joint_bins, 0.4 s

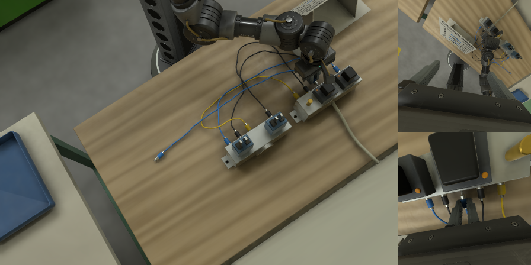R joints 18 -2 -18 82 16 -89 30, 549 -164 38, 18 -1 -98, -46 -88 -8, 12. L joints 147 -3 -122 93 -49 55 -169, 457 1 571, 0 0 -100, 0 -100 0, 110. Torso joints 941. Base. Camera 535 -691 1111, -19 18 -96, 87 48 -8

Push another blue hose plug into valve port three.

130 128 129 127 128 127 128 0 128 128 128 128 128 128 128 255 128 128 128 128
